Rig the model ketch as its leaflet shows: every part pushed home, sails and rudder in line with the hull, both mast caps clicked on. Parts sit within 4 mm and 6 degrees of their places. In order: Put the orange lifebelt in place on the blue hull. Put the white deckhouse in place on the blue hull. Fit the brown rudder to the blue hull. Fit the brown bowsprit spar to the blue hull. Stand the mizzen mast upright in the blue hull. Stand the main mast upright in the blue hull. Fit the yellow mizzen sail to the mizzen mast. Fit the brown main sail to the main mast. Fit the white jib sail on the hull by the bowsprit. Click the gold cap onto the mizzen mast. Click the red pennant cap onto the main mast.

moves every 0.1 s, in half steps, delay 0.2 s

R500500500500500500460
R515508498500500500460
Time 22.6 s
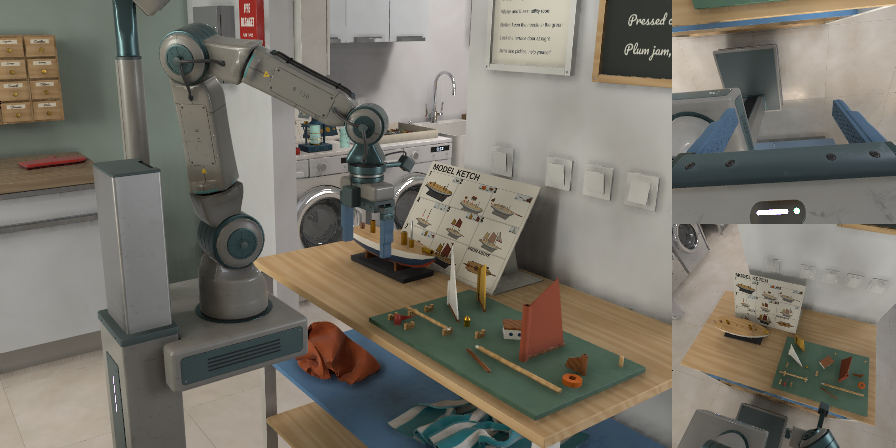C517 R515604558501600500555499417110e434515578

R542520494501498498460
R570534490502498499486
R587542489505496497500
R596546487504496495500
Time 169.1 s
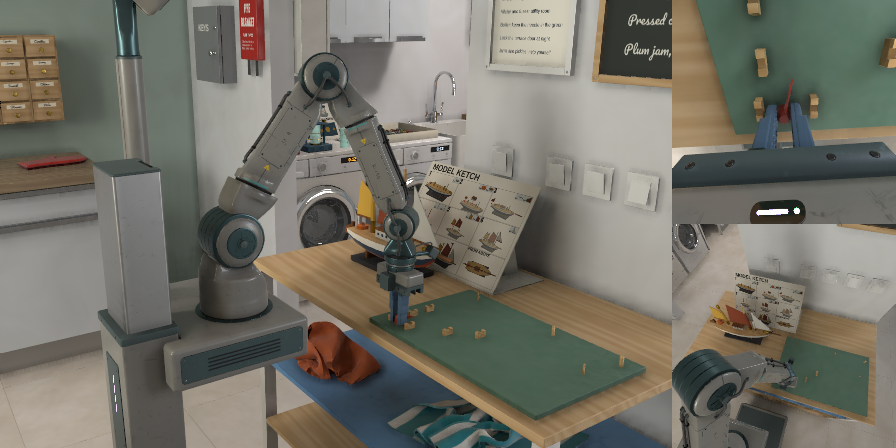C517 R537665608501600499556499417015e493530618

R500470500
R501440504500498500500
R502418528500488500500
R504420556499476502500
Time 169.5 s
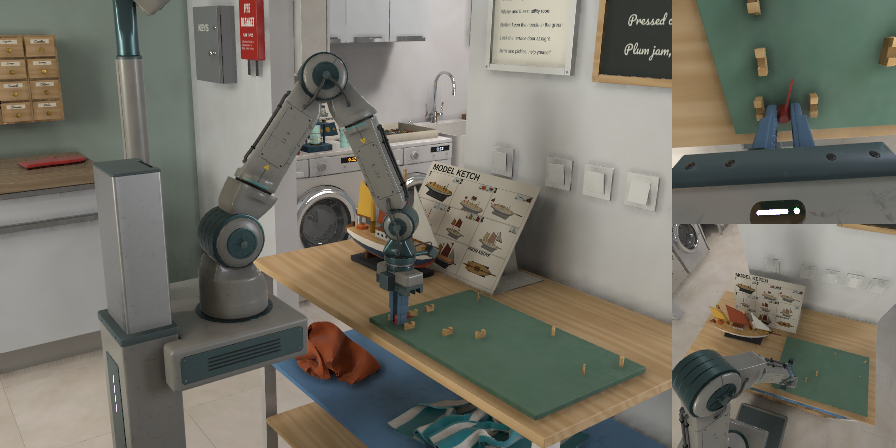C517 R537664608501600499556499417015e492529617

R507426573498466501500
R507434573498462501500
R506438569500460500500
R507442565500460500500
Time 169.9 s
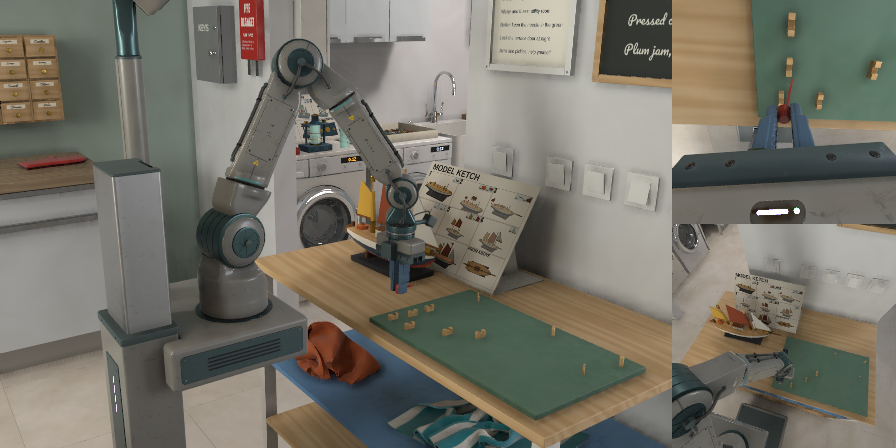C517 R538646620501600498570498428015e477521617

R506448562500460500500
R506450562499460502500
R507452559499460502500
R506452556499460502500
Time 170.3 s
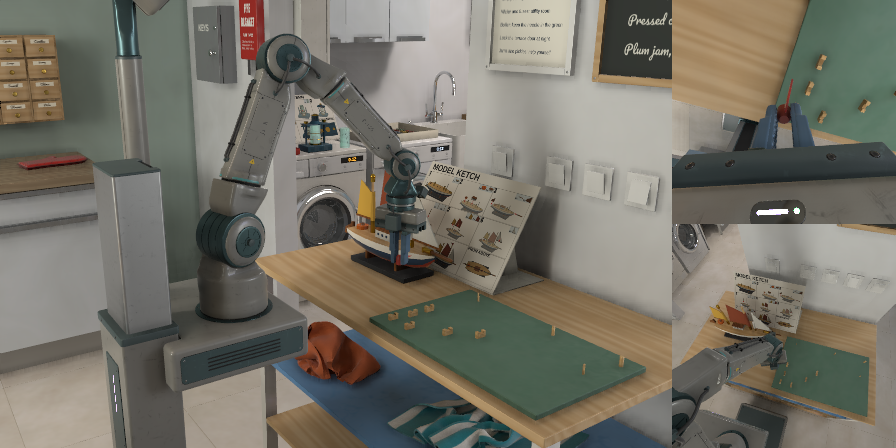C517 R539636632501600498585498447015e473520616

R506454556500460500500
R506454554500460500500
R506454554500460500500
R505454554500460500500
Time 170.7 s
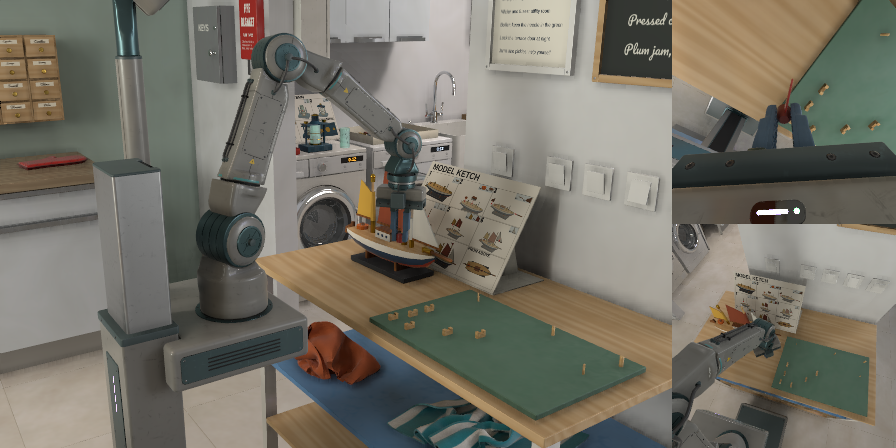C517 R540626643500600498596499473015e471519617

R505456554499460502500
R505456554499460502500e501504517
R506456554500460500500e500506519
R506454554500460500500
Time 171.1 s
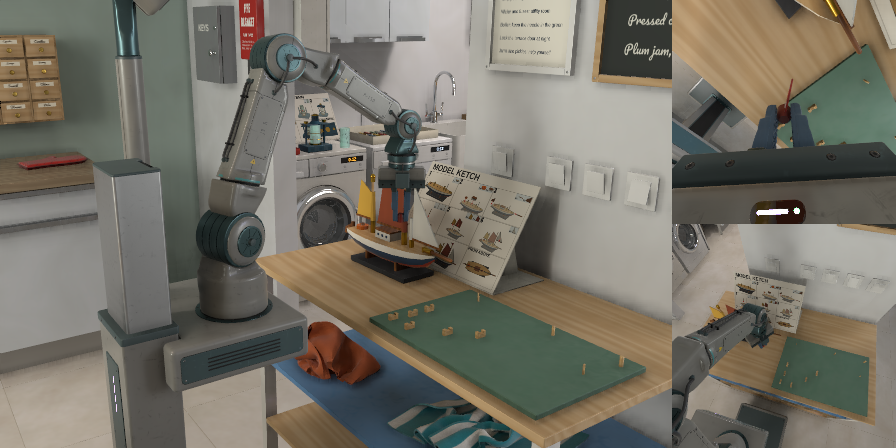C517 R541617654501600497600499501015e471520618

R506454554500460500500
R508452555500460500500
R506452556500460500500
R505450560499462502500
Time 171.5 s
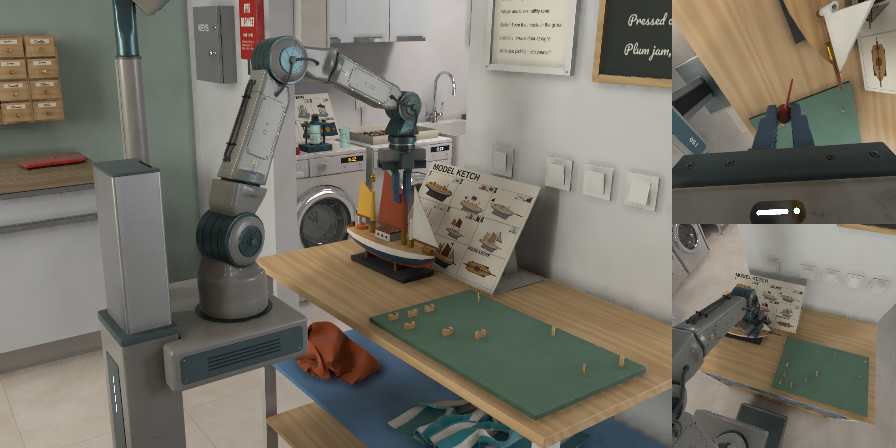C517 R543607665501600497596500529015e471521622

R506450562499462502500
R509448566500460500500
R507444571500460500500
R508444576500460500500
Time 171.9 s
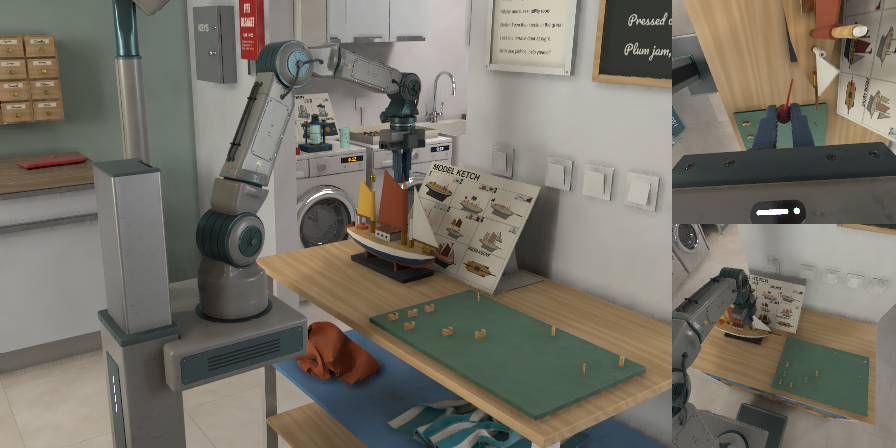C517 R544597678501600497584501554015e474524626

R510454578500464500500
R509468574500472500500
R506496554502484501500
R503520532
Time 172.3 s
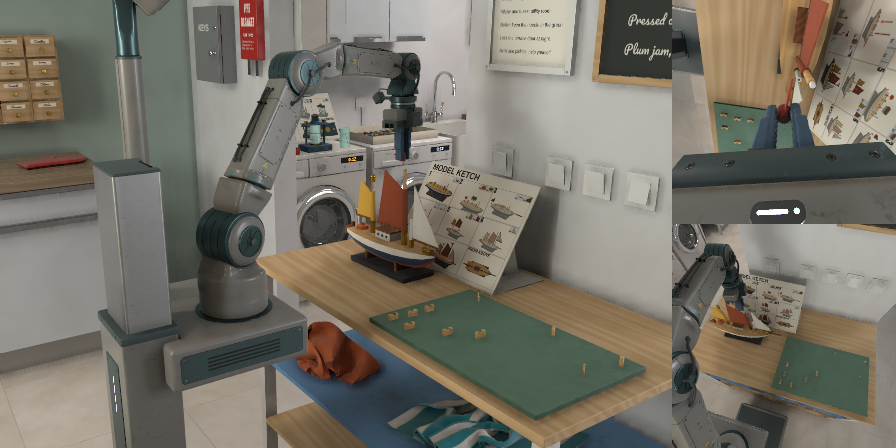C517 R546586693502600497566501575015e480529634

R503522511
R501510502500500500500
hold
hold
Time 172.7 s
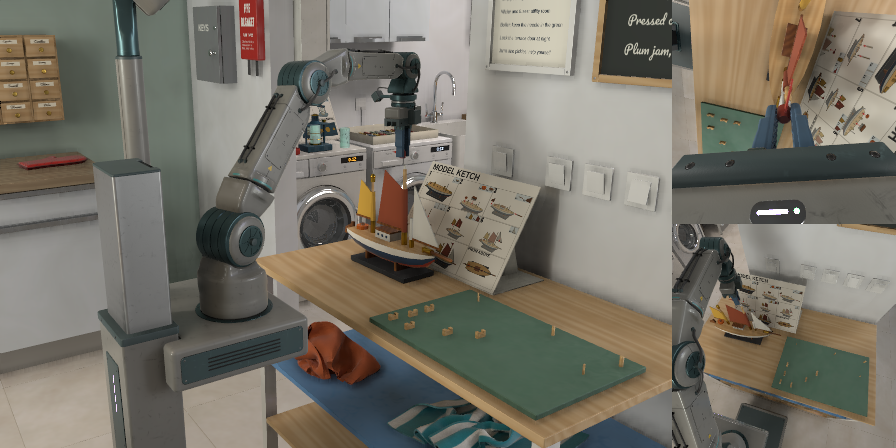C517 R546588701502600497560501580015e483534640

hold
R502500499
R506502500
R508504500501502498500
R508504500
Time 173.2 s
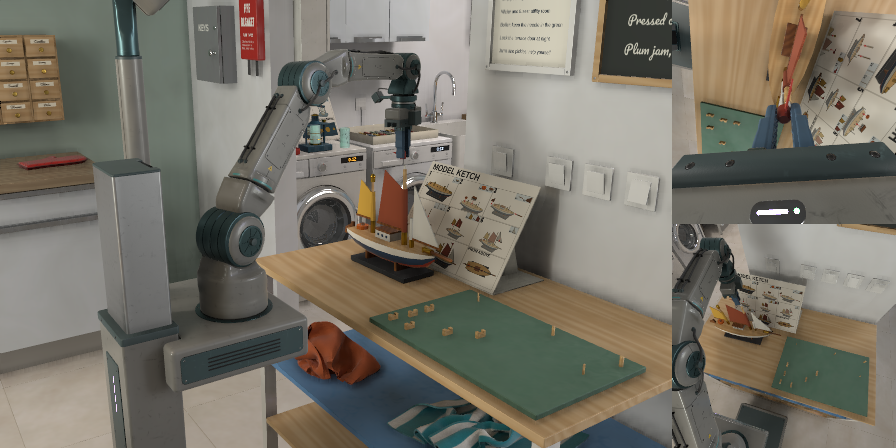C517 R547588701502600497560501580015e483534640

R506504500
R504506499
R502510501
R500510500
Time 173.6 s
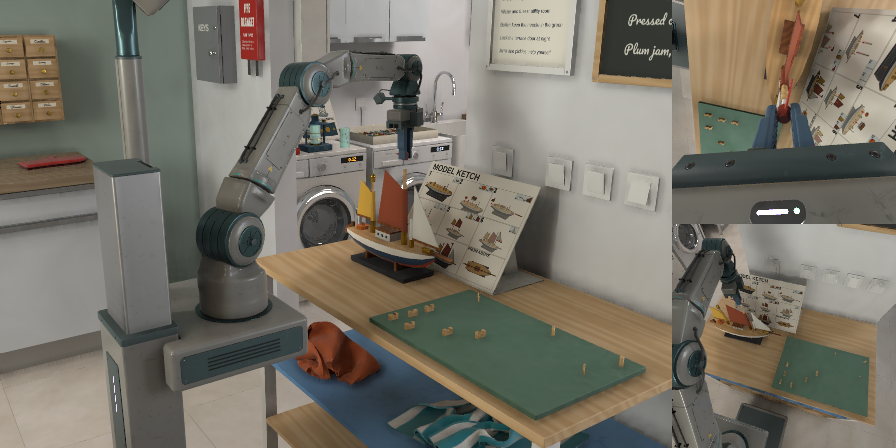C517 R548589701503600497561500579015e484535640

R500510500
R500510500
R500508500
R500508500
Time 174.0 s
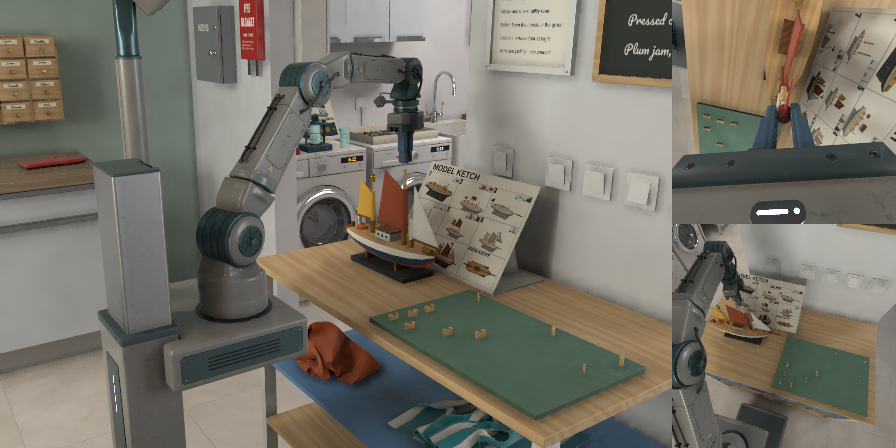C517 R548591701503600497561500579015e484535640

R500510500
R501510498
R501510498
R501508498
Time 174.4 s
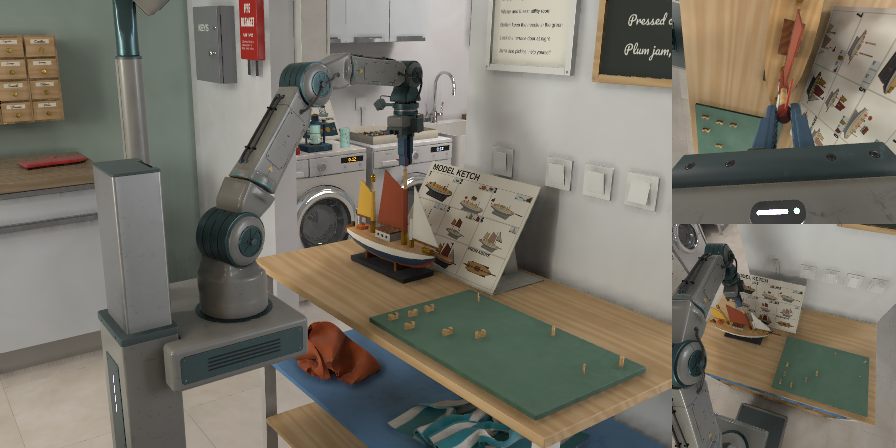C517 R548594701503600497561500579015e484535640

R500510500
R500510500
R500510500
R500514500
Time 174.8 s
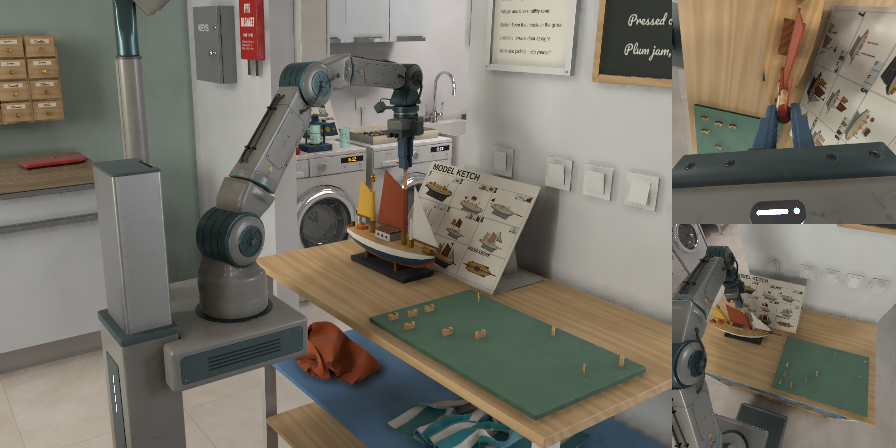C517 R548595701503600497561500579015e484535640

R502516501
hold
hold
R502508501
R500502500500500500515
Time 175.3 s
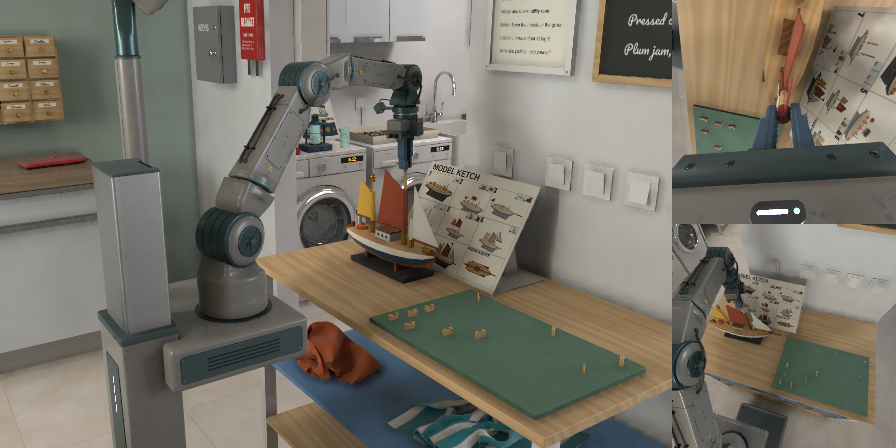C517 R548595701503600498561500579015e484534640

hold
hold
R500498500
R500494500
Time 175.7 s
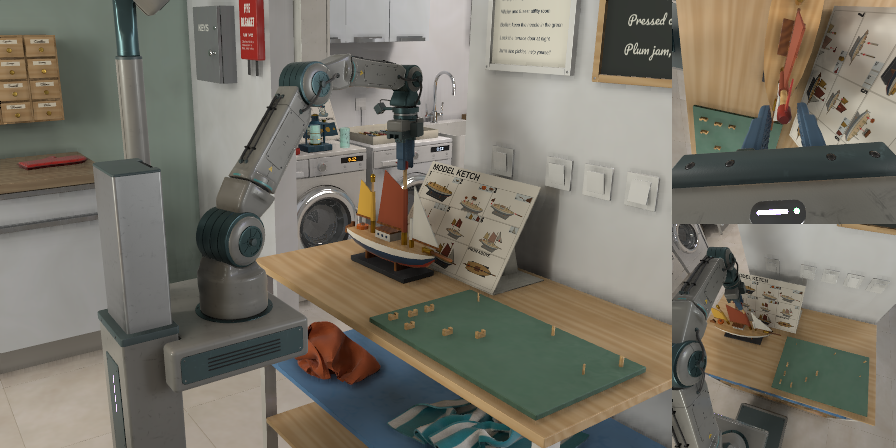C517 R548596701503600498561500579030e484534640

R500476500
R499454498
R488440486
R475440473
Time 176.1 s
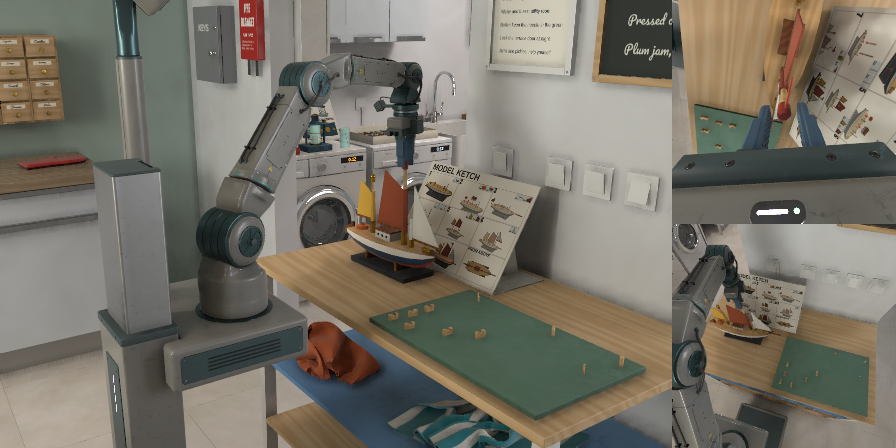C517 R548592701503600498561500579030e484534640

R467446465
R467456465499500502530
R471466470
R478474477
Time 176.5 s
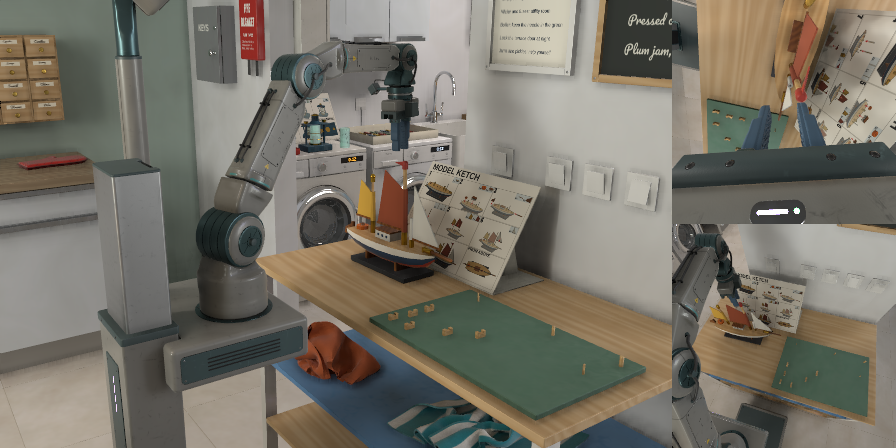C517 R543581695503600498561500579030e480530635

R486484485
hold
hold
hold
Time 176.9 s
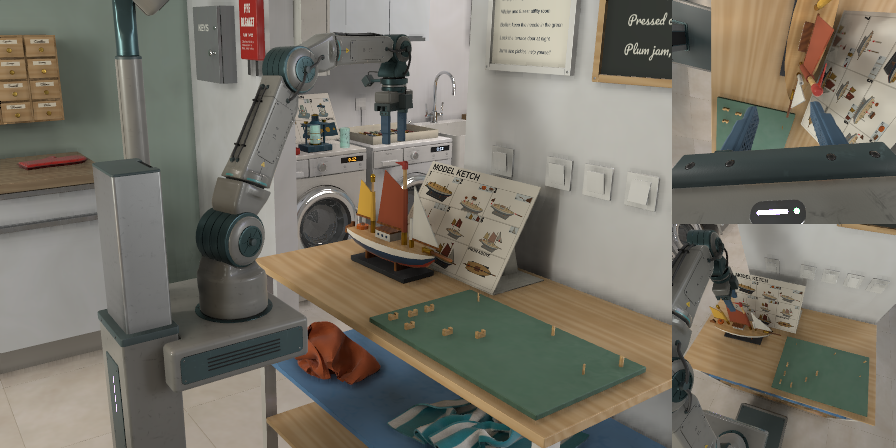C517 R539576691503600498561500579060e476526630

hold
hold
hold
hold
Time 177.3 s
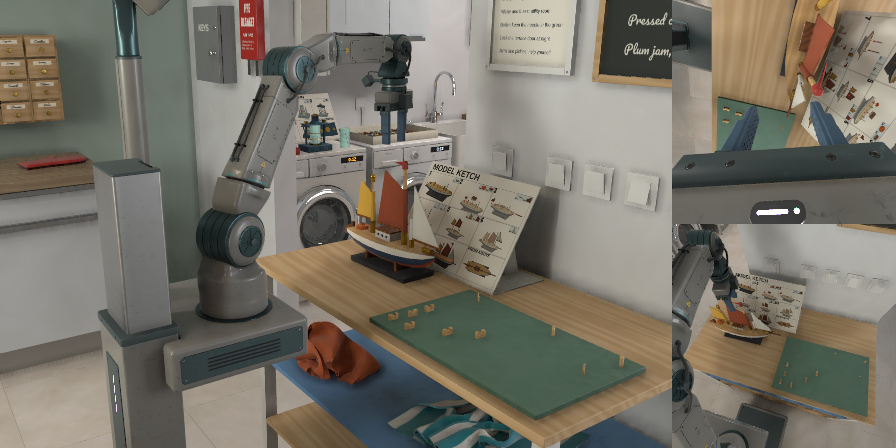C517 R540576691502600498561500579060e476526630

hold
hold
hold
hold
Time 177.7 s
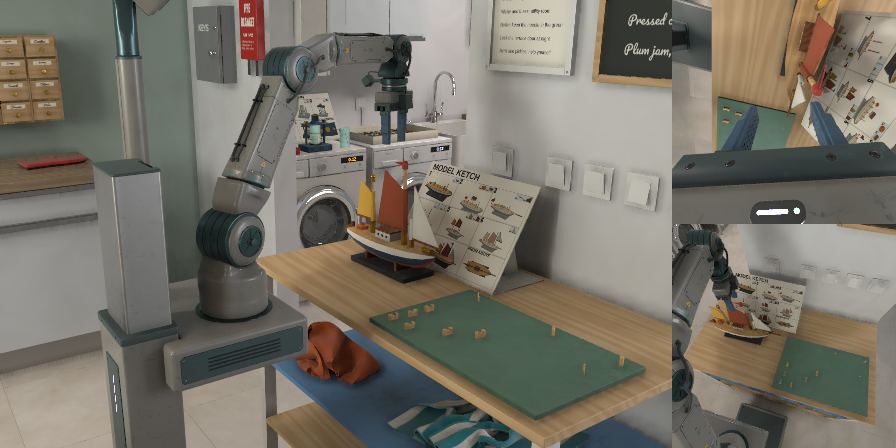C517 R540577691502600498561500579060e476526630

done
